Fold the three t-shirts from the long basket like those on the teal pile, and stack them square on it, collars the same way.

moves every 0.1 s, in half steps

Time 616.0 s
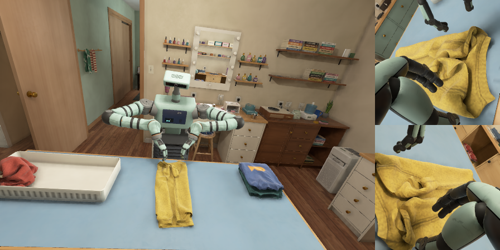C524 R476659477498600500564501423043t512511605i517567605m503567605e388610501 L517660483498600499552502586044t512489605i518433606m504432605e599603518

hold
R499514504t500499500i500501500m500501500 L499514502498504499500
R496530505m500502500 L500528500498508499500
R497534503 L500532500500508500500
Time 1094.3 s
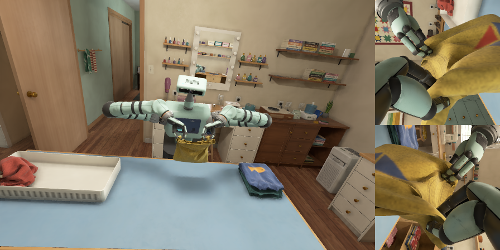C524 R499604436515575435599483504001t513536602i513551605m502549605e402588476 L538600435492576435598518510002t514465602i516449606m504451605e630586493

hold
hold
hold
hold
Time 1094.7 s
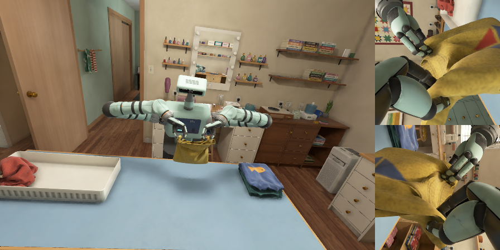C524 R499603436515575435599483504001t513536602i513551605m502549605e402588476 L538600434492576435598518509002t514465602i516449606m504451605e630586493

hold
R499498502
hold
hold
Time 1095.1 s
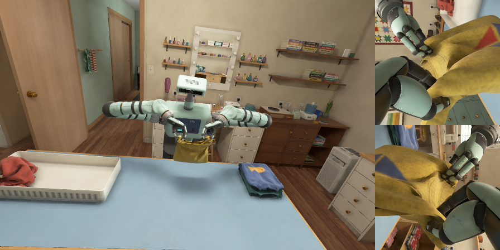C524 R499604436515575435599483504001t513536602i513551605m502549605e402588476 L538600435492576435598518509002t514465602i516449606m504451605e630586493

hold
hold
hold
hold
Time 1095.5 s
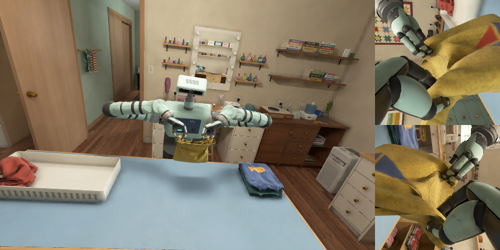C524 R499604436515575435599483504001t513536602i513551605m502549605e402588476 L538600435492576435598518509002t514465602i516449606m504451605e630586493

hold
hold
hold
hold
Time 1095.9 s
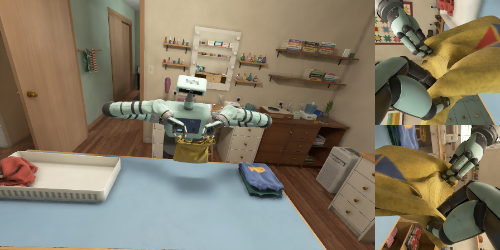C524 R499604436515575435599483504001t513536602i513551605m502549605e402588476 L538600435492576435598518509002t513465602i516449606m504451605e630586493

hold
hold
hold
hold
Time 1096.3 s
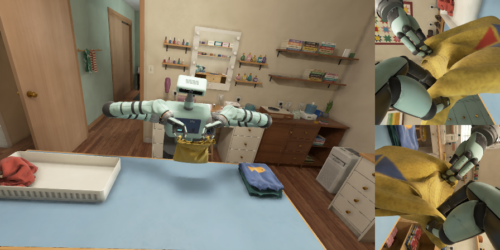C524 R499604436515575435599483504001t513536602i513551605m502549605e402588476 L538600435492576435598518509002t513465602i516449606m504451605e630586493

hold
hold
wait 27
R500494500509498504500 L500494500509500499500
R501490496519498506500 L501490496520502497500
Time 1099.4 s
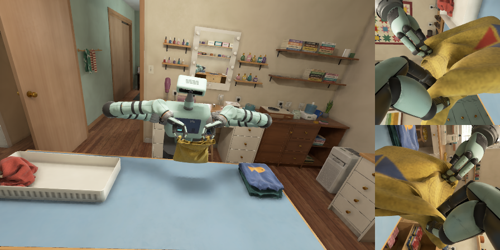C524 R499603436515577438599485504001t513536602i513551605m502549605e403587476 L538600434492578437598518510002t513465602i516449606m504451605e630586493

R500488494523498507500 L500490494525502497500
R500490496523498507500 L500490496525502497500
R500490496523498507500 L499490497523504496500
R501488496523498507500 L499488497523504496500
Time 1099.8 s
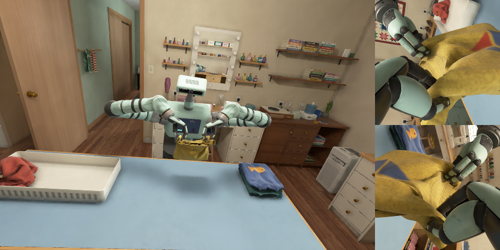C524 R499602435511588453599489503001t513536602i513551605m502549605e407585473 L538600433493588454599513511002t514465602i516449606m504451605e626584489

R501488498523498507500 L501488496523502496500
R501490496524498505500 L501490496525502497500
R500492496524498505500i503480491 L500490496525502497500
R500492496523498507500 L500490496523502496500
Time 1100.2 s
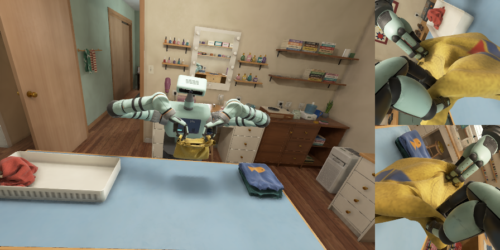C524 R499600434507595470600493504001t513536602i515551605m502549605e412583469 L538599432495596471599509511002t514465602i516449606m504451605e621582485

R500490496523498507500 L500490496523502496500
R500490496521498506500i498480491 L500490496520502497500
R501492498511498504500t501522489 L501494498513500499500
Lm500509496
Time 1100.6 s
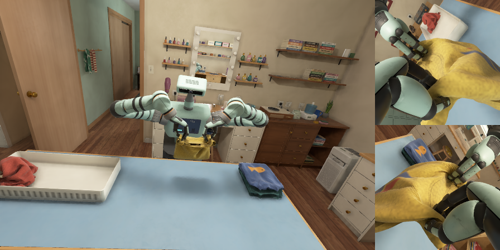C524 R499599433503599484600497505001t514536602i517550605m502548605e417581467 L538599431496599486599505510002t514465602i516449606m504452605e617581482

R500496504500500500500 L500496504
hold
R499498504
hold
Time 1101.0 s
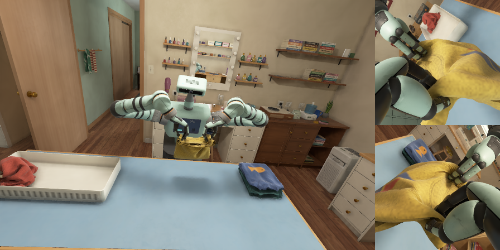C524 R499599433503599485600497505001t514536602i516550605m502549605e417581467 L538599432496599486599505511002t514465602i516449606m504452605e617581482

hold
B500501500
B499506500
B498515500
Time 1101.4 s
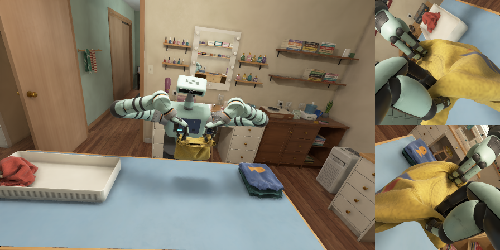C524 R499599433504599485600497505001t514536602i516550605m502549605e418581467 L538599431496599486599505511002t514465602i516449606m504452605e618581482

B497524500
B496532501
B496540501
B495546500
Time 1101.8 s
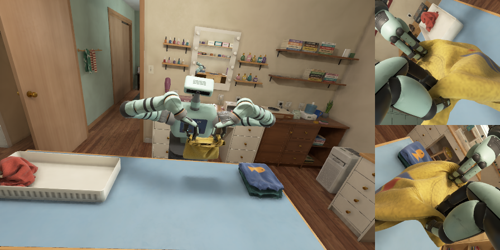C524 R514599436504599485600497505001t514536602i516550605m502549605e432581469 L553599434496599486599505511002t514465602i516449606m504452605e632581485

B494552500
B493558501
B492562501
B492564501
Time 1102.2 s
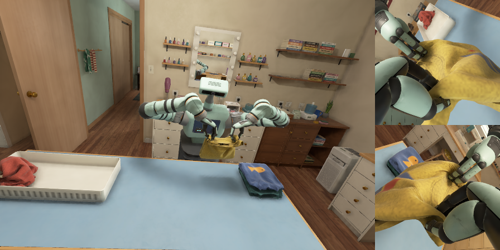C524 R539599441504599485600497505001t514536602i516550605m502549605e457581474 L577599439496599486599505511002t514465602i516449606m504452605e657581490

B492566501
B492568501
B492568501
B492566501
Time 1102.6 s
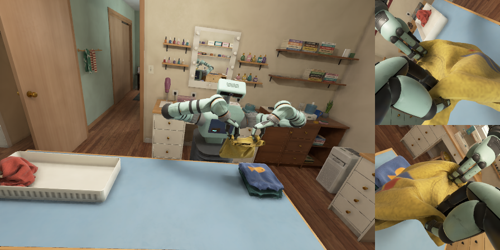C524 R569599447503599485600497505001t514536602i516550605m502549605e487582480 L608599445496599486599505511002t514465602i516449606m504452605e687581496

B492563501
B493559501
B494554500
B494548500
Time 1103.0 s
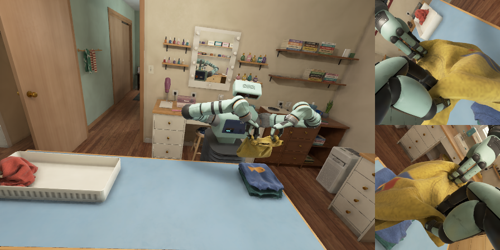C524 R596599452503599484600498506001t514536602i516550605m502549605e513581485 L635599451496599486599506511002t514465602i516450606m504452605e714581501

B495542501
B496535501
B497527500
B498518500
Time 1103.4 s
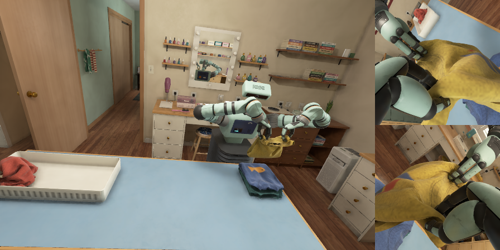C524 R613599455503599485600498506001t514536602i516550605m502549605e529582488 L651599454496599486599506512002t514465602i516450606m504452605e729581505

B499509500
hold
hold
hold
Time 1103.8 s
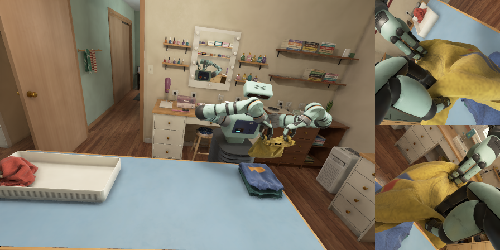C524 R614599455504599485600497506001t514536602i516550605m502549605e532582488 L653599454496599486599505512002t514465602i516449606m504452605e732581505

hold
hold
hold
hold
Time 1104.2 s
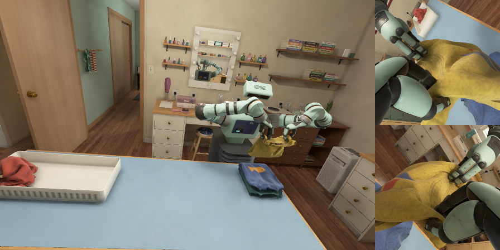C524 R614599456503599485600497506001t514536602i516550605m502549605e532581488 L653599454496599486599506512002t514465602i516450606m504452605e732581505

hold
hold
hold
hold
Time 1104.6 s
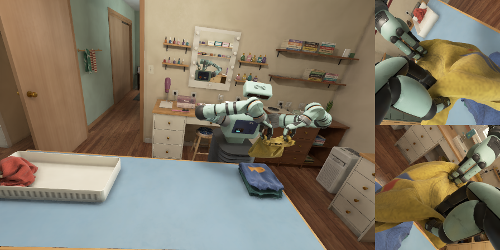C524 R614599455504599485600497506001t514536602i516550605m502549605e532582488 L653599454496599486599505512002t514465602i516450606m504452605e732581505

hold
hold
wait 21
R496508520 L496508520
R491518537 L491518537
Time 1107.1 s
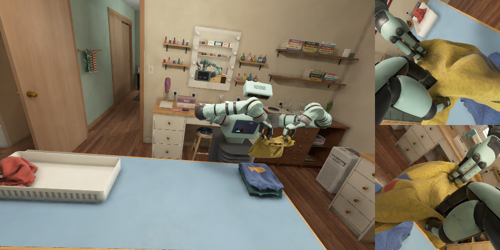C524 R614600457504599485600497506001t514536602i516550605m502549605e530582489 L653600455496599486599505512002t514465602i516449606m504452605e733581506

R489520543 L489520543
R489520543 L489520543
R489520543500502500500 L490520541500502500500
R490520541 L491522539
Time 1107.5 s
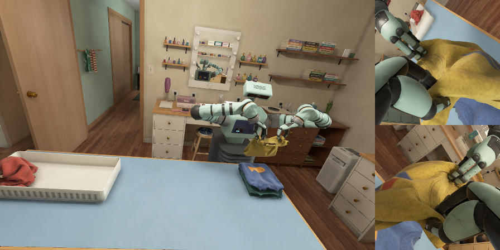C524 R611605466504599484600497505001t514536602i516550605m502549605e524583492 L650605464496599486599505511002t514465602i516450606m504452605e736582508

R494526532 L494526532
R497532525 L497530525
R496534520 L498534521
R497530518 L501532520
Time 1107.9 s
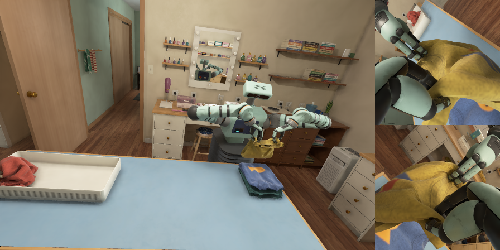C524 R610613472503599484600497505001t514536602i516550605m502549605e521586495 L649612470496599486599505511002t514465602i516449606m504452605e738585510

R499516513 L501516513
hold
R499498502 L499498502
hold
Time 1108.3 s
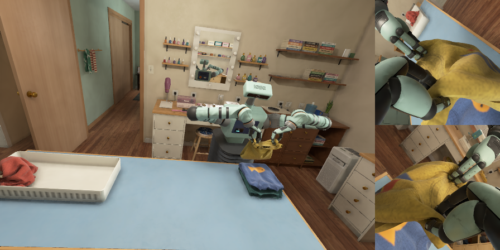C524 R610615473503599484600497505001t514536602i516550605m502549605e520587495 L649615471496599486599505511002t514465602i516449606m504452605e739586510

hold
hold
hold
R498508499 L498508499
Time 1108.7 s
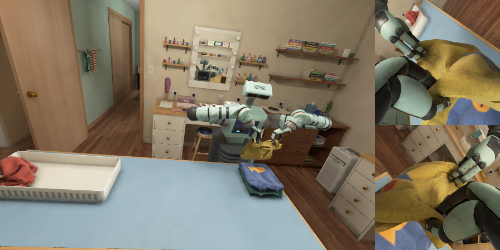C524 R610616473503599484600497505001t514536602i516550605m502549605e520587495 L649615471496599486599505511002t514465602i516449606m504452605e739586510

R495518496 L497518497
R493522495 L496522494
R494522493 L496522494
R496522488499500497500 L499522487499500502500
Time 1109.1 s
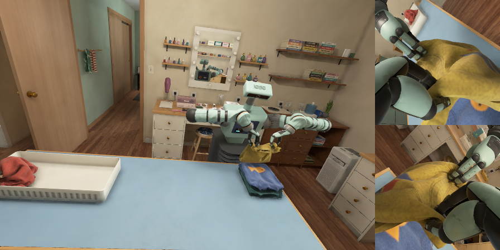C524 R609621471504599484600497505001t514536602i516550605m502549605e519590495 L648621469496599486599506511002t514465602i516449606m504452605e739588508

R499524480497500497500 L502524479497500503500
R502526475495500496500 L503524475494500504500
R502524475495500496500 L503524475494500504500
R502522473495502496500 L504522474494498504500
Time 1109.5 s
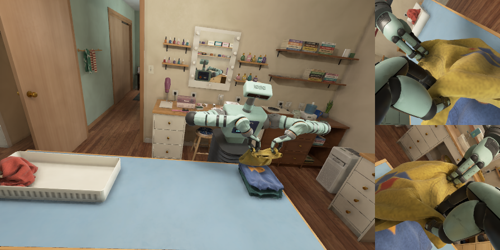C524 R610628465507598482600494505001t514536602i516550605m502549605e519595494 L648627463493598483599509511002t514465602i516449606m504452605e739594507

R501522470493502497500 L503520471493498501500e499516493
R501520470493500497500e505516493 L504522469493500501500
R500520472493500497500 L504522469493500501500
R502520473493500497500 L502520473493500501500
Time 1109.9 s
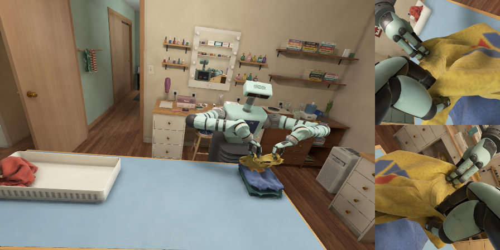C524 R610633458509597477600492505001t514536602i516550605m502549605e519598492 L649632455492597478599511510002t514465602i516449606m504452605e738597506

R503524471495500496500 L502524473492498503500
R503524471495502496500 L502524473
R502526475 L503526475497500503500t502477489
R501526477497502497500 L503526477495500502500
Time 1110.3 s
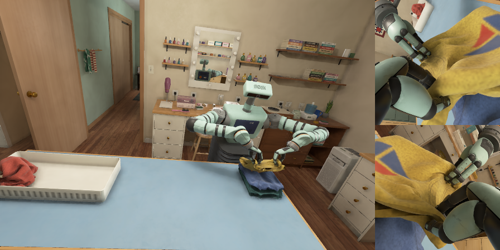C524 R611639451511596474599490505001t514536602i516550605m502549605e520604491 L650638449489596475599514510002t514465603i516449606m504452605e738602504

R500526478495500496500 L505524478495500502500t502477488
R500526478495500496500 L504526480497500503500i500521490m500510495
R503526477m502490495 L503528477497498503500t502477488
R502530479499500497500 L503530477497498503500
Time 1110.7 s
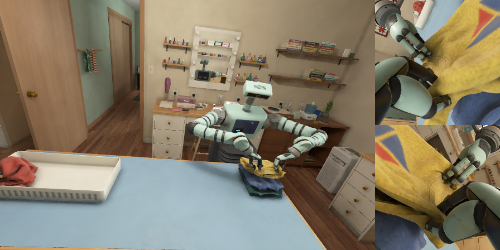C524 R611646445514595472599487505001t514536602i516550605m503549605e522609490 L650645443487595472598516511002t516465603i521450606m503451605e737608503

R499534480500500496500 L503534482500500504500t501476488i496521491
R499534480502500494500 L503534482500500504500
R500532483 L500532483500500504500
R499518491 L499518491i497522490
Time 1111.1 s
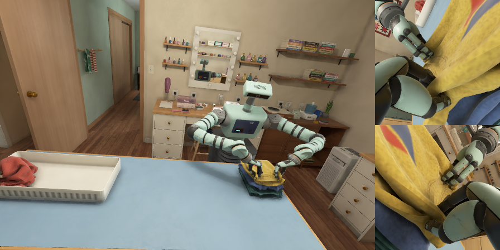C524 R611654441517595474599484505001t514536602i516550605m504549605e523615489 L650653439484595473598519511002t515465603i518449606m503451605e736614502

L500502500
Lt502476487
Lm501511495
hold
hold
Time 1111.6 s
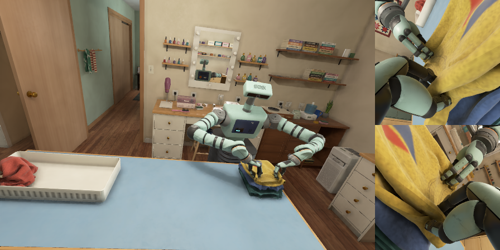C524 R611654441516595473599484505001t514536602i516550605m504549605e523616489 L650653439484595473598519511002t516465603i521450606m504451606e735615502

R502498501 L500498500
hold
hold
R499496502
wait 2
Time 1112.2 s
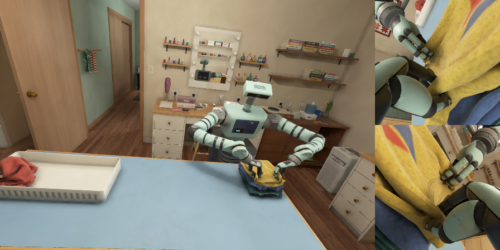C524 R611654440516595473599484505001t514536602i516550605m504549605e524616489 L650653439484595473598519511002t516465603i521450606m504451606e735615502

R501506496501500498500 L503506497
R503516493 L507516494502502501500
R503520493502500501500 L507520492
R503518493502500501500 L507518492502500501500
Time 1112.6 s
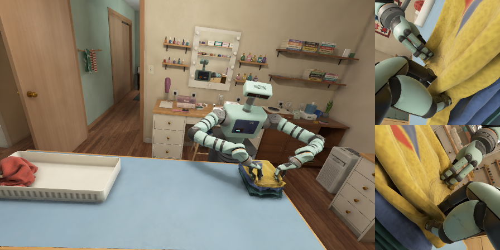C524 R612658439517595475599484505001t514536602i516550605m504549605e525618488 L651657437484595474598519510002t516465603i521450606m504451606e735617502

R500510496 L506510496
hold
hold
hold
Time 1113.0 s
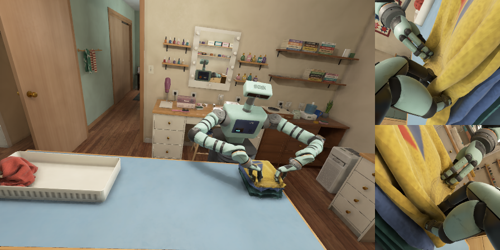C524 R612659438517595475599484505001t514536602i516550605m504549605e525619488 L652658436483595475597520511002t516465603i521450606m504451606e735619502

R497498501 L504498501
R493498501t501515493i501484494m500493497 L508498501t500482492i496517493m500508496
R489498500t499498500i502497499m500502499 L512498503t498499498i497504497m500499498
R486498498t498492502i502500500m499502500 L514498503t497505501i498501499m500499499
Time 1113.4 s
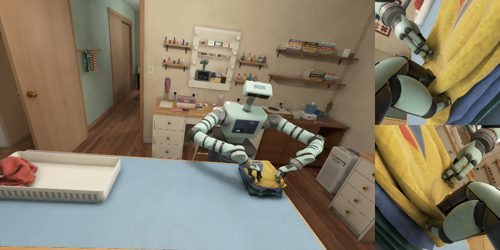C524 R611659438517595475599484505002t515536603i517551606m504550605e525619488 L653658436483595475597520511004t515465603i518448606m504450606e735619503

R485494500t498485502i501506500m499508500 L514494503t498513501i499496499m500493499
R485492500t498489501i500500499m500503500 L516492502t498510502i499500499m500497500
R487488501t499491500i500507499m500506500 L516488504t499512501i499493499m500492500
R487484501t500490500i500512499m500509500 L513484505t500511500i500488499m500490500
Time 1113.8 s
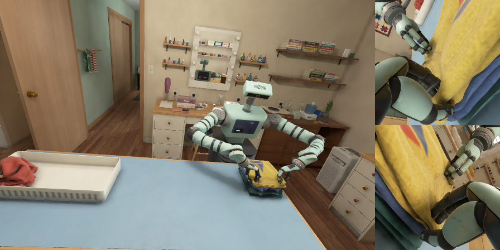C524 R608658438517595475599484505020t512523604i518555605m503555605e523619490 L657657437484595475597520511020t512477605i517445605m504444605e737618504

R490476503t500488500i500514499m500512500 L507476503t500512500i500484499m500488500
R494472504503500499500i500509500e500482496 L503472503503500499500i500491500
R497470503i500503501m500505500 L502470505i500497501
R497470501502500501500 L503470503502502501500
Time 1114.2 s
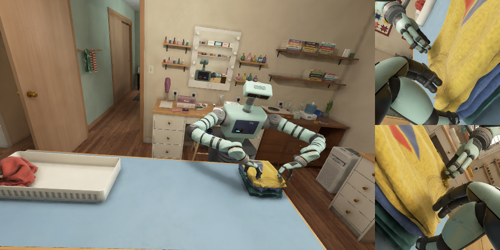C524 R606653438517595476598483505043t512512604i518568605m503567605e521615490 L658652437484596476598519511044t512488605i517431605m504433605e738615505

R497468503 L505470504
R496470505502498501500 L505468504502500501500
R496470505 L503468503e497480497
R497470503503500499500 L502472505502500501500
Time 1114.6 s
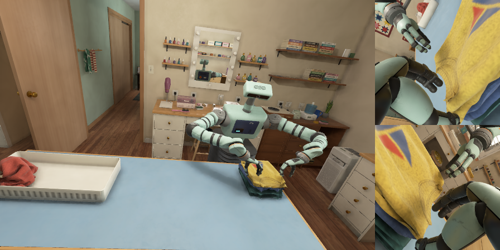C524 R605647438517596477599484505044t512511604i518568606m503567605e521612490 L659646437483596477598519510044t512489605i517432605m504433605e739611505

R499480502 L500482504
hold
hold
R496476509502510505500 L505476509503490497500
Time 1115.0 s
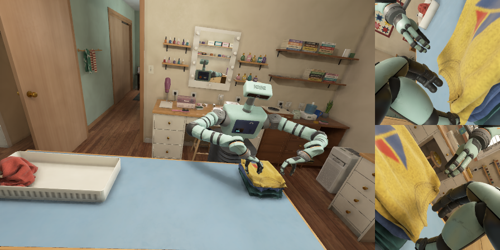C524 R605645438517596478598483505044t512511604i518568606m503567605e521611490 L659644438483596478597520511044t512489605i517432605m504433605e739610505

R491456516505520509500 L508454516507480492500
R493448519507524509500 L508446518507476492500
R493448517508524507500 L508448518509476493500
R492448514508522507500 L508448516509478493500
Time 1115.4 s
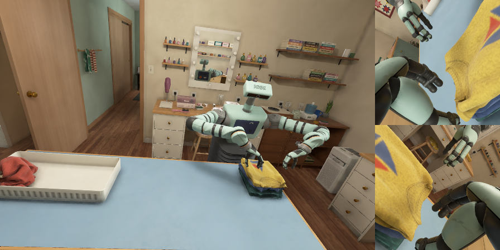C524 R603635442508598481599490487044t512511604i518568606m503568605e520601491 L662634441492598482595513528044t512489605i517432605m504433605e740600507

R492450514507522509500 L508450516509478493500
R492452520508526507500 L509452521511474494500
R490452526510528506500 L508452527512472496500
R489450528513528505500 L508452529512472496500
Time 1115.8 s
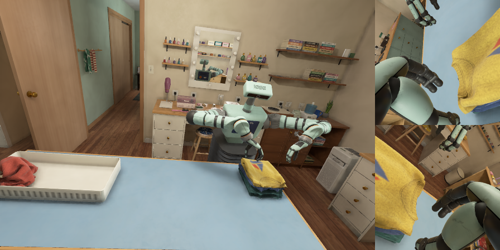C524 R601624446499599487595497467044t512511604i518568606m503568605e519591494 L665624446499599489588506547044t512489605i517432605m504432605e740590510

R489450528515528506500 L506452528515472495500
R487454527515530506500 L507454526515472495500
R488454525512530507500 L508452527514470497500
R489454528512528507500 L508452529514470497500
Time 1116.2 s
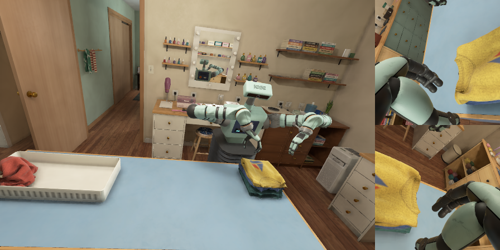C524 R598614453492600499585506447044t512511604i518568606m503568605e520583497 L667614453503600500575497566044t512489605i517432605m504432605e739581513

R489452528513528505500 L507452531513472494500
R488452530512530507500 L504452532513472494500
R489452532510530508500 L504452532511470494500
R491454533510528508500 L505454535509470493500
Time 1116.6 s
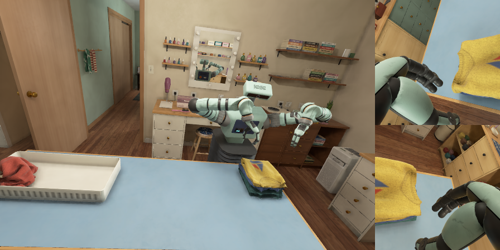C524 R596603460489599510570515430044t512511604i518568606m503568605e521574500 L670604460506599511558488581044t512489605i517432605m504432605e737573516

R493452534510528508500 L505454535511472494500
R493452534510530508500 L505452535511472494500
R490456530508528507500 L504456532509472495500
R494472519505516504500 L501472520506482496500
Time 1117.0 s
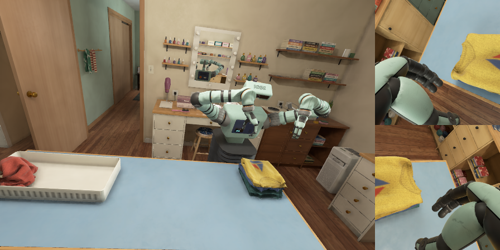C524 R595593468486597519552524418044t512511604i518568606m503568605e523566504 L671595469507598520538479590044t512489605i517432605m504432605e735564520

hold
hold
hold
hold
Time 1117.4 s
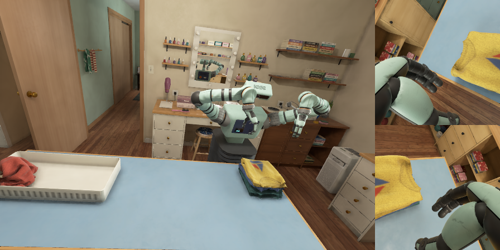C524 R595592468486597521550525417044t512511604i518568606m503568605e524565504 L671594469507597521535477591044t512489605i517432605m504432605e734563520

B500498500
L500496504 B500495500
B500491500
R495498502 B499487500
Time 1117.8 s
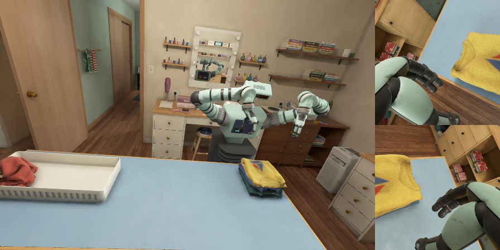C524 R593592468486597520550525417044t512511604i518568606m503568605e522565504 L670594469507597521536478591044t512489605i517432605m504432605e732563520

B499483500
B499480500
B499476500
B499472500
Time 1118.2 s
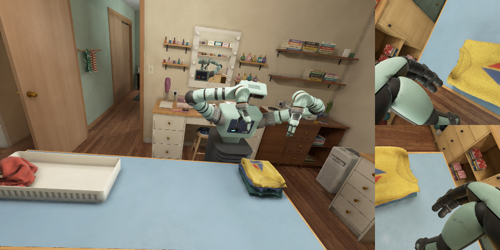C524 R584592468486597520550525417044t512511604i518568606m503568605e513565504 L661594469507597521536478591044t512489605i517432605m504432605e723563519

B499469500
B499466500
B499462500
B498459500
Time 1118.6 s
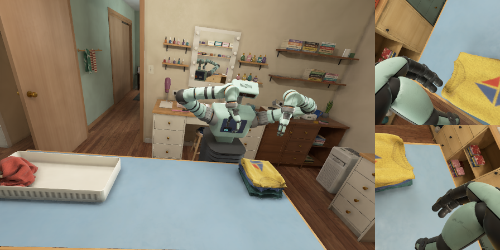C524 R569592467486597521550525417044t512511604i518568606m503568605e497565503 L646594468507597521536478591044t512489605i517432605m504432605e707563519

B498456500
B498453499
B498450499
B498448500
